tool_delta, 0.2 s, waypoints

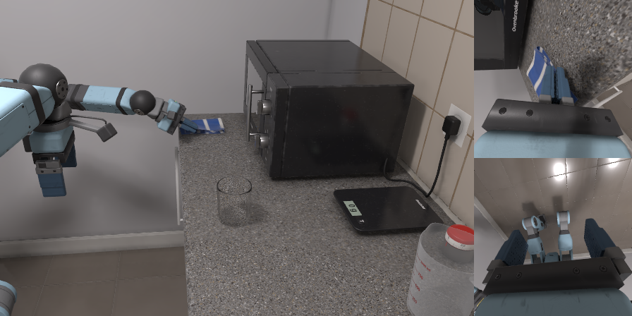R -317 432 701, 0 100 0, 14 0 -99, 94. L -122 589 1272, 86 50 12, -45 85 -28, 3. Camera 617, 2 48 88, 100 -3 0

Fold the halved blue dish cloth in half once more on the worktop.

R500500500 L500498499500500500508
